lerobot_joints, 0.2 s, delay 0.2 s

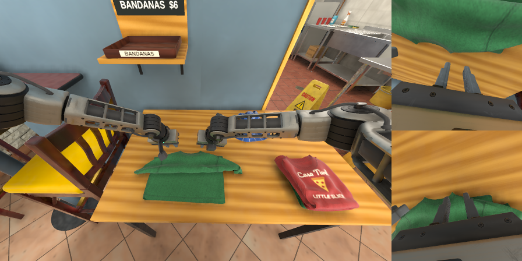R joints 77 25 -104 94 -126 60 -96, 497 -50 77, 38 12 -92, -1 -99 -14, 30. L joints 93 29 -126 97 -117 42 -98, 502 111 76, 36 -15 -92, 7 99 -14, 30. Torso joints 475. Base. Head 0 45. Camera 121 0 550, 71 0 -71, 0 -100 0
{"right_j1.pos": 77.0, "right_j2.pos": 25.0, "right_j3.pos": -103.7, "right_j4.pos": 94.3, "right_j5.pos": -125.8, "right_j6.pos": 60.2, "right_j7.pos": -95.9, "right_grip.pos": 27, "left_j1.pos": 92.9, "left_j2.pos": 29.5, "left_j3.pos": -125.7, "left_j4.pos": 97.2, "left_j5.pos": -116.5, "left_j6.pos": 41.5, "left_j7.pos": -98.2, "left_grip.pos": 27, "t1.pos": 474.9, "forward.pos": 0.0, "left.pos": 0.0, "turn_left.pos": 0.0, "pan.pos": 0.0, "tilt.pos": 45.0}

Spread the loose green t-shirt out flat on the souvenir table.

{"right_j1.pos": 76.5, "right_j2.pos": 24.2, "right_j3.pos": -103.6, "right_j4.pos": 93.2, "right_j5.pos": -126.1, "right_j6.pos": 61.5, "right_j7.pos": -93.5, "right_grip.pos": 30, "left_j1.pos": 92.1, "left_j2.pos": 28.3, "left_j3.pos": -125.1, "left_j4.pos": 96.6, "left_j5.pos": -118.0, "left_j6.pos": 43.6, "left_j7.pos": -94.0, "left_grip.pos": 27, "t1.pos": 474.9, "forward.pos": 0.0, "left.pos": 0.0, "turn_left.pos": 0.0, "pan.pos": 0.0, "tilt.pos": 45.0}
